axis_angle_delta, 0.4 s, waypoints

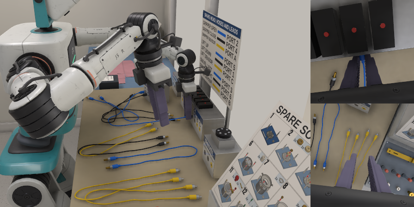R 403 -348 1103, 20 5 -98, 25 -97 0, 27. L 593 52 887, 9 0 -100, 0 -100 0, 12. Base. Camera 270 -1067 1497, 14 89 -43, 99 -15 1

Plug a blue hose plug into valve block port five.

right position: 0.2 0.0 0.0; rotation: 0.18 0.98 0.11 0.1
left position: -0.3 -0.1 0.1; rotation: -0.91 0.40 -0.04 0.4; gripper: 0.0
base: 0.0 0.0 0.0
